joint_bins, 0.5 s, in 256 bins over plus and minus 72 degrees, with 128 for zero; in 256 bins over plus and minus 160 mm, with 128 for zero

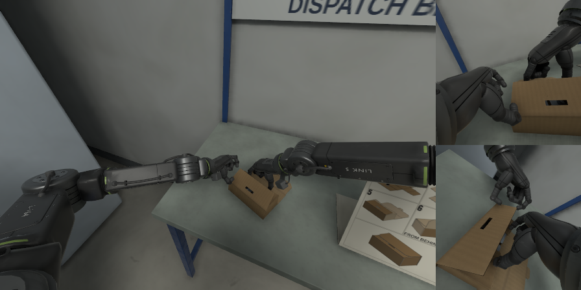R joints 105 25 -124 97 -87 25 -168, 527 -8 60, 0 0 -100, 51 86 0, 46, tips 12 0 104, 13 81 105, 5 37 62, -8 34 55, -18 33 50. L joints 55 52 -75 114 28 -33 82, 536 76 66, 16 -58 -80, -95 12 -28, 26, tips 15 -13 90, 13 -66 91, 5 -37 62, -8 -34 55, -17 -33 50. Torso joints 705. Base. Camera 134 25 535, 73 21 -64, 28 -96 0

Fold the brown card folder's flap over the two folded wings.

128 128 128 128 128 128 128 141 128 128 128 127 129 128 128 128 128 128 128 128 128 128 128 129 125 127 125 130 122 129 79 128 128 128 128 128 128 128 128 128 128 128 128 128 128 128 128 128 128 128
